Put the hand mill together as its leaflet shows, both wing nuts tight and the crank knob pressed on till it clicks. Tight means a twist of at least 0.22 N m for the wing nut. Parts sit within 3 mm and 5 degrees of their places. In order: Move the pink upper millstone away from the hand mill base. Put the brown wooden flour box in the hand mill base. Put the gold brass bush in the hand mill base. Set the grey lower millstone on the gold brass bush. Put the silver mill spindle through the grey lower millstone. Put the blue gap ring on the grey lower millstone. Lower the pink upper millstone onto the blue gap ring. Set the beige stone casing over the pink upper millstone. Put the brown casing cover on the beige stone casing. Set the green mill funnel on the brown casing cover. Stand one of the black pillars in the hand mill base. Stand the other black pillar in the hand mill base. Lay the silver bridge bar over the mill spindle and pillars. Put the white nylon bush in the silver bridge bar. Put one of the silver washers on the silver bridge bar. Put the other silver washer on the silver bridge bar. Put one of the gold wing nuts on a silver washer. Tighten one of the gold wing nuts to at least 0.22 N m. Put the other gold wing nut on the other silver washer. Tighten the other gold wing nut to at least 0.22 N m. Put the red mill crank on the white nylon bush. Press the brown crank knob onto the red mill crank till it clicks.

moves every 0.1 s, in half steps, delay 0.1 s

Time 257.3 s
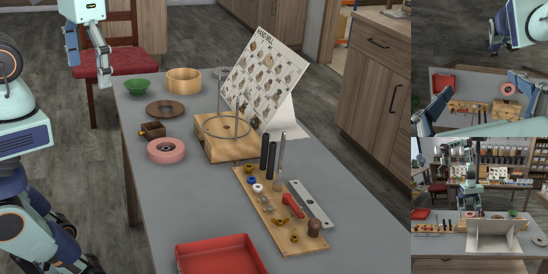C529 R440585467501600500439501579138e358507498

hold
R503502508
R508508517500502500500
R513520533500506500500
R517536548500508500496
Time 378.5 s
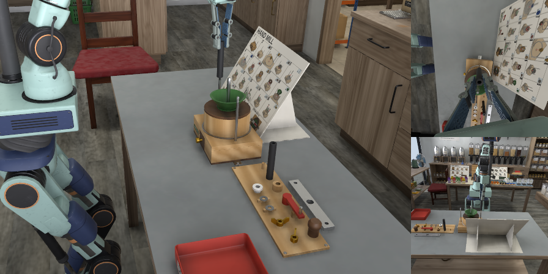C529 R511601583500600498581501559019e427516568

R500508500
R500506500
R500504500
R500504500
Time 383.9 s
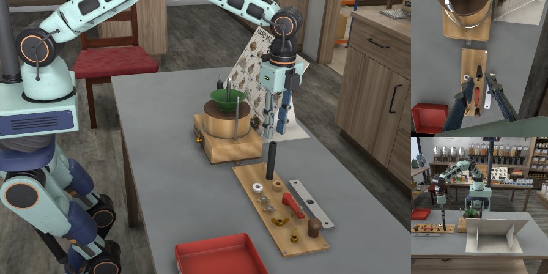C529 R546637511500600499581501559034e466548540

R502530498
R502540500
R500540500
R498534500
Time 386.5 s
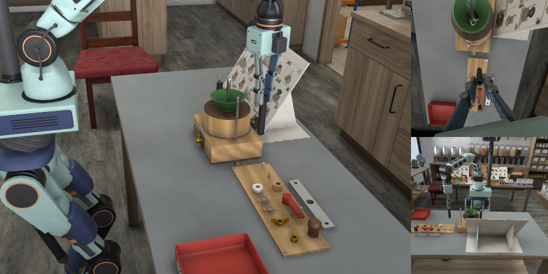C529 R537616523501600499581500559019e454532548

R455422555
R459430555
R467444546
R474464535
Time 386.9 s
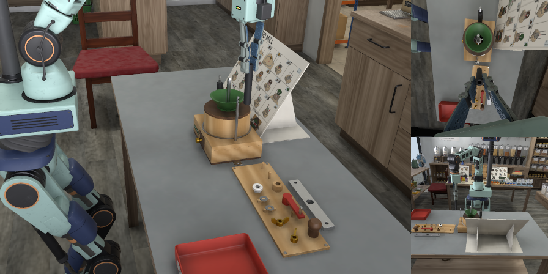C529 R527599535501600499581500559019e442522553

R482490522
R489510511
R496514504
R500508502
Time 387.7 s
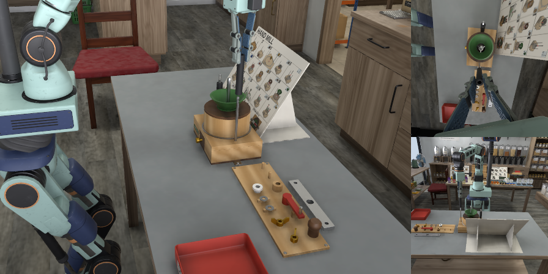C529 R523597541500600499581501559019e438519555

R500502500
R498506502
R498508502500500498500
hold
R500504500
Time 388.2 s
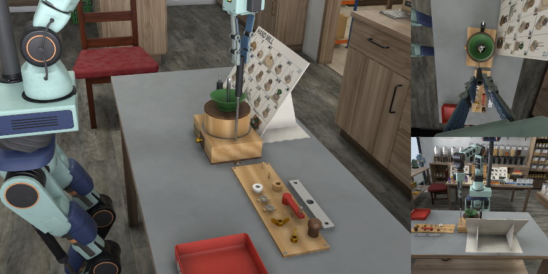C529 R523598541501600499581500559019e437519555

R500506500
R500506500
R500504500
R500504500
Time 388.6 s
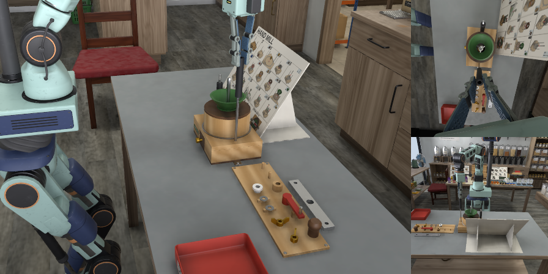C529 R523599541501600499581500559019e437519555

R500506500
R500508500
R500508500
R500510500
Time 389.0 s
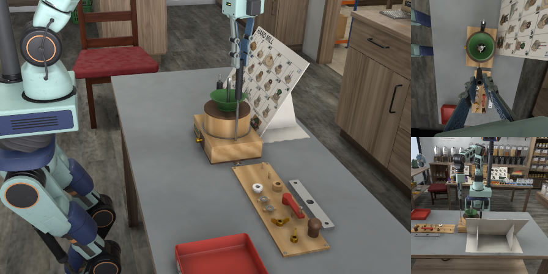C529 R522600541501600499581500559019e437519555

R500512500
R500510500
R500506500
R500504500
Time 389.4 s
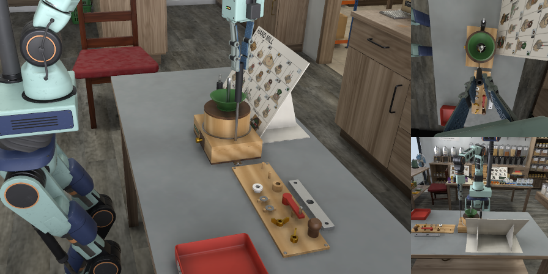C529 R522603541501600499581500559019e438519555

R500504500
R500504502
R500504502
R500504500
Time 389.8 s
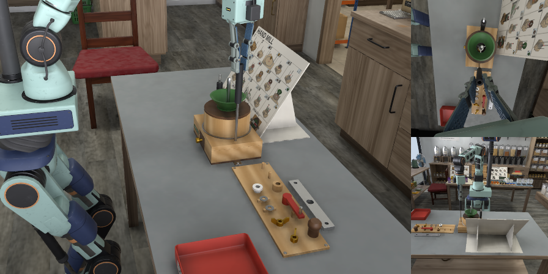C529 R522603541501600499581500559019e438519555

R500506500
hold
hold
hold
R500528502
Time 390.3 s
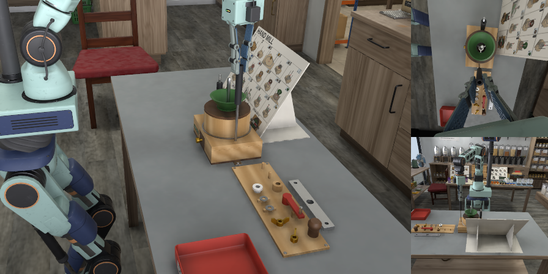C529 R522604541501600499581500559019e438519555

R498558502
R500584500
R500596500
R502592502
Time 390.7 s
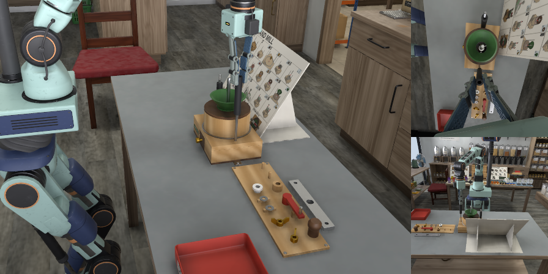C529 R522615541500600499581500559019e440521556

R502574504
R500556504e519518512
R500538502
R498518502
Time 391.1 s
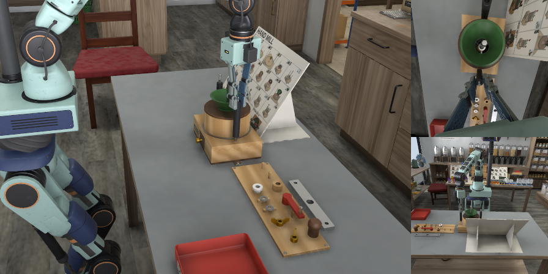C529 R522632541500600499581500559019e446526558

hold
hold
R500498502500500500515
R500498502500500500513
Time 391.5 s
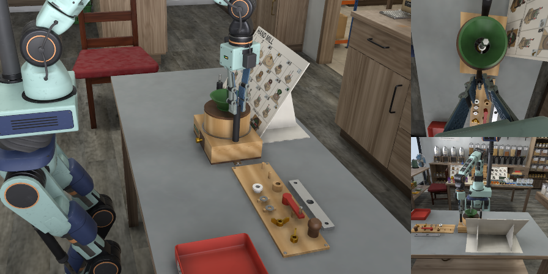C529 R522635541501600499581500559019e447526558

hold
R500500500
R500496500
R500482500
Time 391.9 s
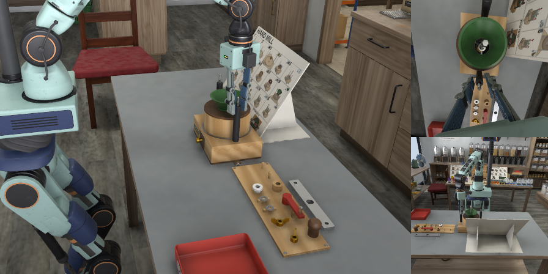C529 R522635541501600499581500559032e447526558

R502464500
R500446500
R500438502
R502438500
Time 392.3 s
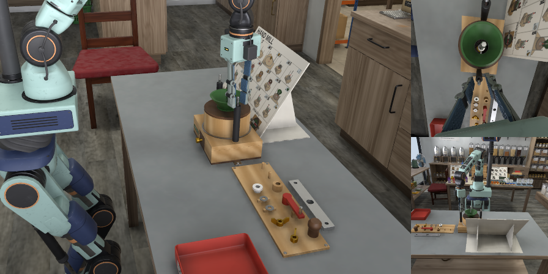C529 R522628541501600499581500559032e444524558

R502452498
R502474498
R500492500
hold
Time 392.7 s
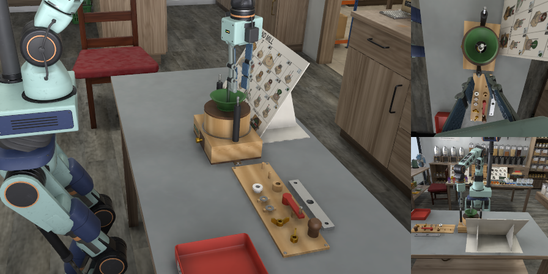C529 R523617541501600499581500559032e441522557

hold
B500499500
B500495500
B500489500
B500483500
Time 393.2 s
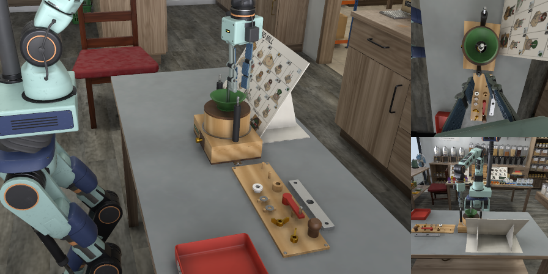C529 R523617541501600499581500559032e441522556

B500478500
B500473501
B500470501
B500468501
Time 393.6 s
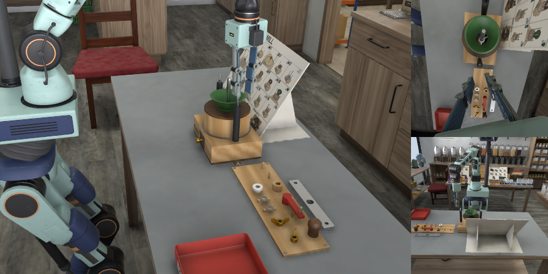C529 R525617532501600499581500559032e444522548

B500466500
B500464500
B500464500
B500465501
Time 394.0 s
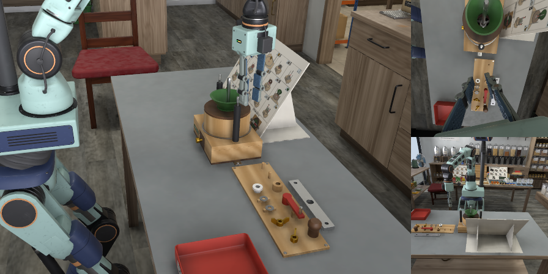C529 R529617518501600499581500559032e448522533

B500467501
B500470501
B500474500
B500478500
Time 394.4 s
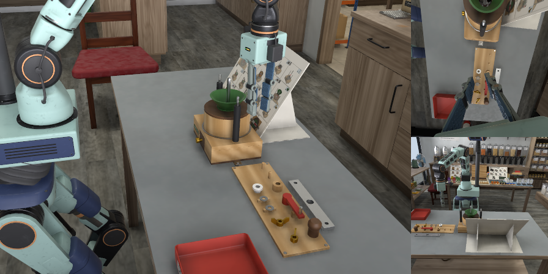C529 R533617504501600499581500559032e451522520

B500483500
B500488500
hold
hold
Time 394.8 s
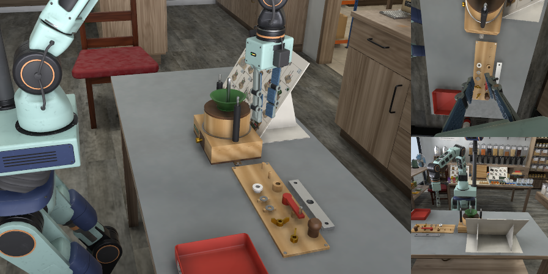C529 R535617496501600499581500559032e454522512

hold
hold
hold
R512504497500504500500
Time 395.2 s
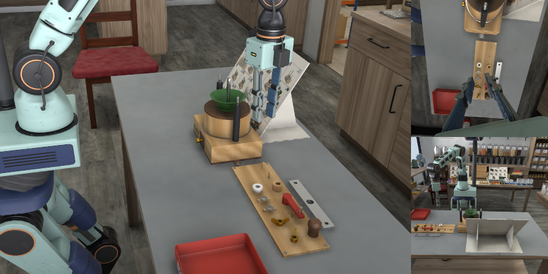C529 R535617496501600499581500559032e454522512

R523510494500506500514
R537530488500510500500
R549550485500514500500
R560566482500518500500
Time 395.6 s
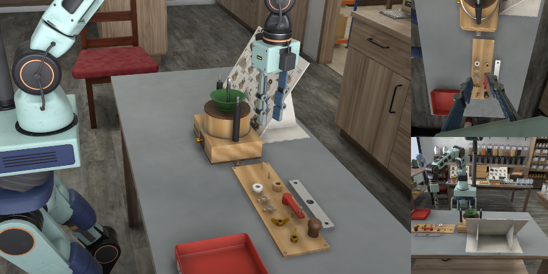C529 R540620495501600499583500555044e458526512

R566576479500520500500
R568582479500520500500
R568586479502520498500
R566588477502520498500
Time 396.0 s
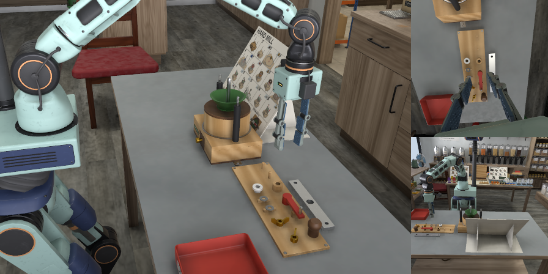C529 R553636491499600499590502543046e474541510

R560588478500518498500
R551584485500516498500
R537578488500512496500
R521560492500506496500
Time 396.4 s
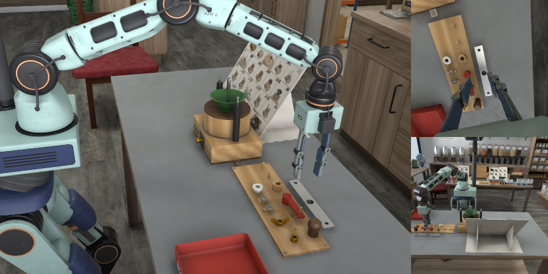C529 R566655487498600499595502531046e486562505

R510544497
R504526500
R500512498
R500504498
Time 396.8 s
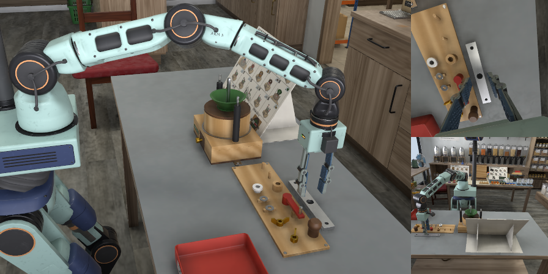C529 R569665486499600499596501528046e489570503

hold
hold
hold
R500516500
R500534500
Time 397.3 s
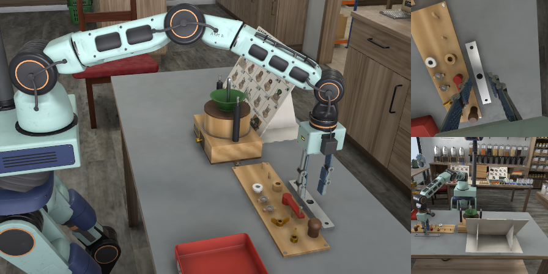C529 R569666485500600499596500528046e489570503

R500540500
R502532500
R500518500
R498510500
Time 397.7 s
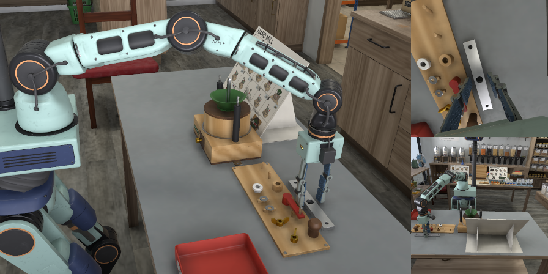C529 R569672485500600499596500528046e490574503

hold
R498506500500500500460
R498506500500500500460
R500506500500500500460
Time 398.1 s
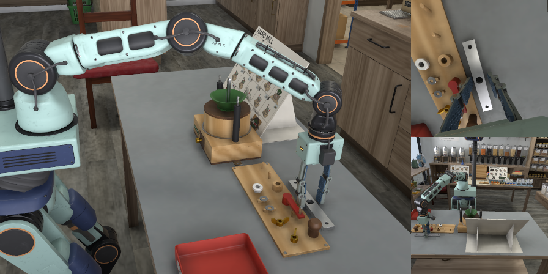C529 R569673485500600499596501528043e490575503

R502506502500500500466
hold
hold
hold
hold
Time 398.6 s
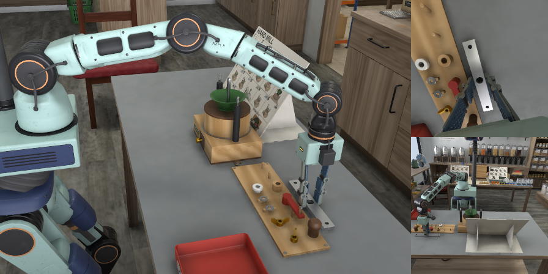C529 R569673485499600499596501528030e490575503

R498484504
R493464509
R484436522
R475422535
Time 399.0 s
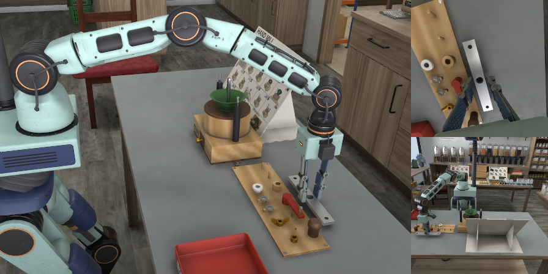C529 R568668487500600499596501528030e489571504

R467416550
R458416559
R454418563
R455420567
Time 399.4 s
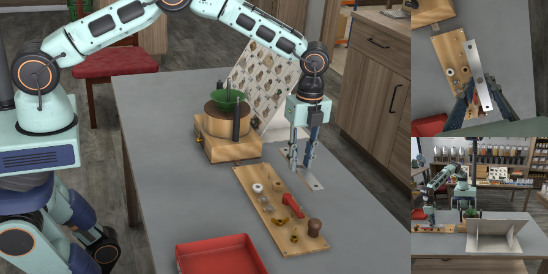C529 R560651498500600499596500528030e481554512

R457424567
R457426569
R453428569e448450538
R451430571
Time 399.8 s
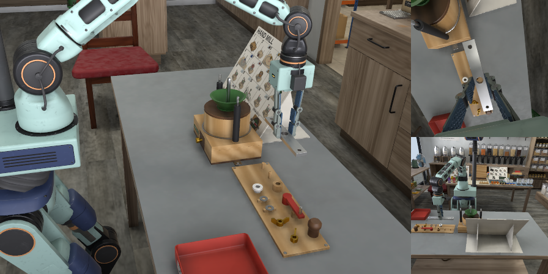C529 R551634513500600499596500528030e470540520

R449436574
R447440574
R446444576
R446448576
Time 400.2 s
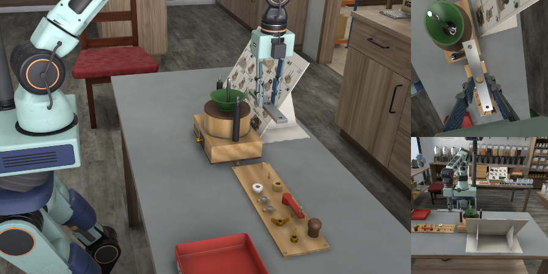C529 R538619531500600499596500528030e454527528

R444452580
R442456582
R441462585
R442474582
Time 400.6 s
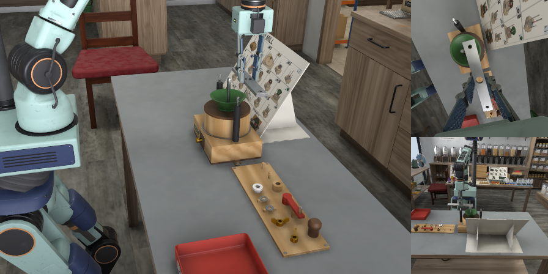C529 R527611546500600499596500528030e446522530

R450492576
R458510561
R475524535
R488530515
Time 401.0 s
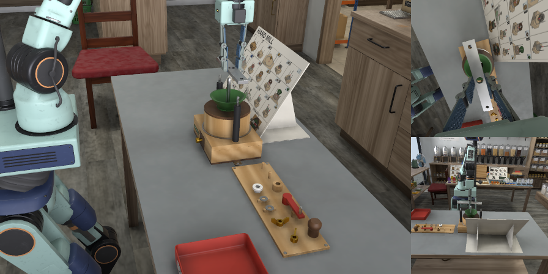C529 R517610561500600499596501528030e438520534

R496524504
R500512502
hold
R498500500
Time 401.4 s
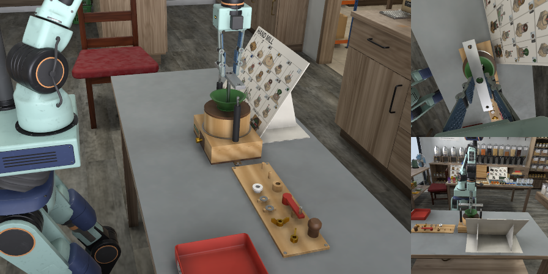C529 R517615562499600499596501528030e438521535

hold
hold
hold
R502504502502502498500
R502508504
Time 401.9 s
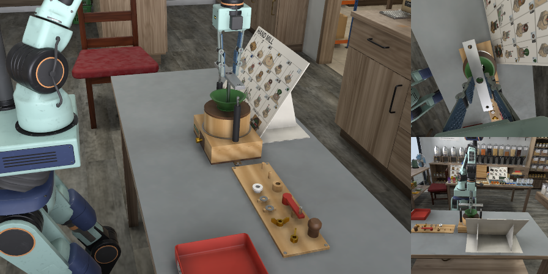C529 R516615562500600499596501528030e438520535

R500510502502502498500
R500510502
R500510502
R498510502
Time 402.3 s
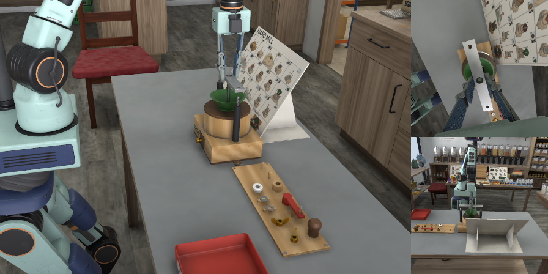C529 R517617563501600500596499527030e438520535

R498510500
R500510500
R500510500
R500510500
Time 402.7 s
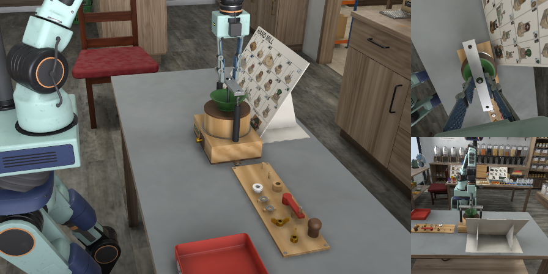C529 R516620563501600500596499527030e438521536

R500508498
hold
R500502500
R500504500
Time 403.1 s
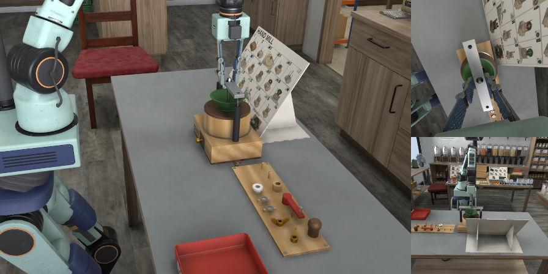C529 R516621563501600500596499527030e439521536

R500506500
R500506500
R500500500
hold
hold
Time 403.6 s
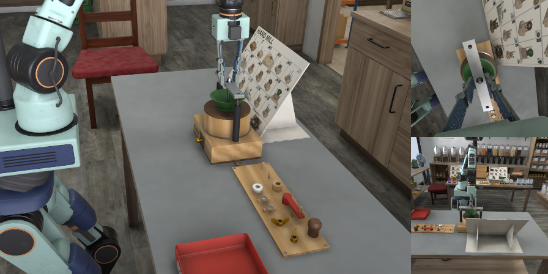C529 R516622563501600500596499527030e439521537

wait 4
R500498502
hold
R500496500502498500500
R500496496502498498500
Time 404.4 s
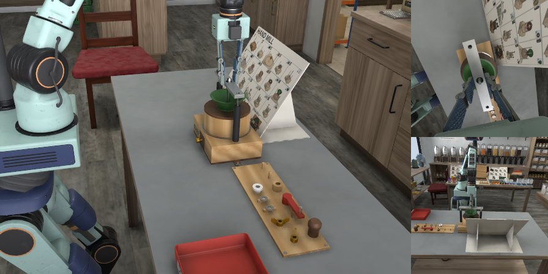C529 R516622563501600500596499527030e439522536

hold
R500500500
R500502500
R500504500
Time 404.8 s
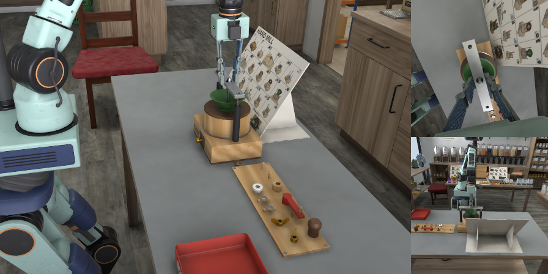C529 R516621563502600501596498527030e438521536

R500504500
R500504502
R500506502
R500508502
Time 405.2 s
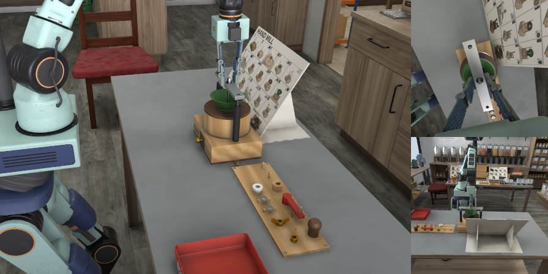C529 R516622563502600501596498527030e439521536

R500512502
R500512502
R500510502
R498506502
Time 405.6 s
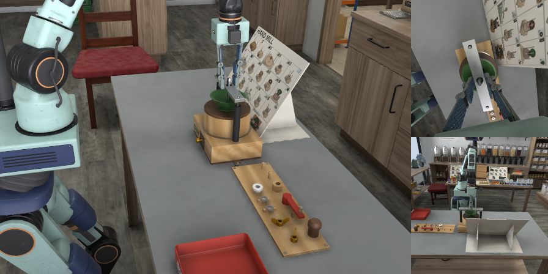C529 R517625563502600501596498527030e439522537

R498504502
R500502502
R500504502
R500506502
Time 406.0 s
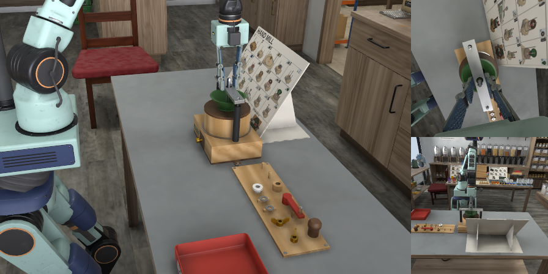C529 R517626563502600501596498527030e440522537

R498506502
R498506502
R500500500500500500500
hold
